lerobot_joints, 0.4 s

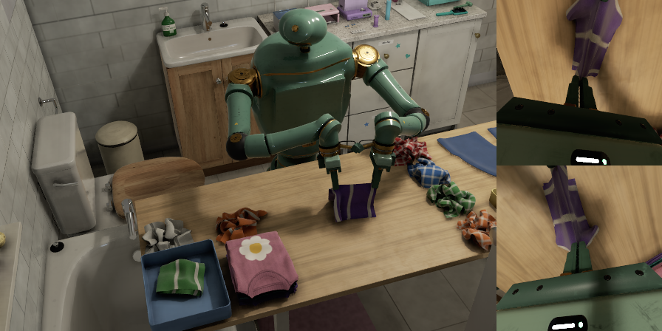R joints 90 21 -74 103 108 -118 43, 526 -43 115, 24 8 -97, 93 -29 21, 2. L joints 75 20 -50 95 109 -132 -2, 563 82 115, 15 -19 -97, -94 28 -21, 5. Torso joints 237. Base. Camera 1736 -585 1243, -77 16 -62, 26 96 -7
{"right_j1.pos": 89.9, "right_j2.pos": 21.4, "right_j3.pos": -74.5, "right_j4.pos": 102.9, "right_j5.pos": 107.7, "right_j6.pos": -117.8, "right_j7.pos": 42.7, "right_grip.pos": 2, "left_j1.pos": 74.6, "left_j2.pos": 20.3, "left_j3.pos": -50.0, "left_j4.pos": 95.1, "left_j5.pos": 109.4, "left_j6.pos": -131.8, "left_j7.pos": -1.7, "left_grip.pos": 4, "t1.pos": 236.5, "forward.pos": 0.0, "left.pos": 0.0, "turn_left.pos": 0.0}

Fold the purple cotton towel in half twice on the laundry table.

{"right_j1.pos": 89.9, "right_j2.pos": 23.2, "right_j3.pos": -71.0, "right_j4.pos": 102.1, "right_j5.pos": 100.0, "right_j6.pos": -117.1, "right_j7.pos": 30.5, "right_grip.pos": 4, "left_j1.pos": 75.3, "left_j2.pos": 17.7, "left_j3.pos": -48.5, "left_j4.pos": 96.4, "left_j5.pos": 97.6, "left_j6.pos": -127.8, "left_j7.pos": 0.5, "left_grip.pos": 5, "t1.pos": 236.6, "forward.pos": 0.0, "left.pos": 0.0, "turn_left.pos": 0.0}
